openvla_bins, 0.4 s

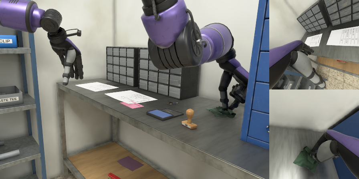R 457 85 1005, -21 96 21, 98 20 5, 0, tips 27 72 216, 29 96 218, 12 79 110, -17 75 98, -39 74 89. L -351 -64 1175, -1 98 22, -11 21 -97, 168, tips 26 19 216, 37 -182 218, 7 -183 219, -22 -184 213, -49 -181 180. Camera 1207, 1 -98 -22

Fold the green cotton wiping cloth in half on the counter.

129 101 119 128 120 138 0 128 128 128 128 128 128 128 128 128 128 128 128 128 128 128 128 128 128 128 128 128 255 128 128 128 128 128 128 128 128 128 128 128 128 128 128 128
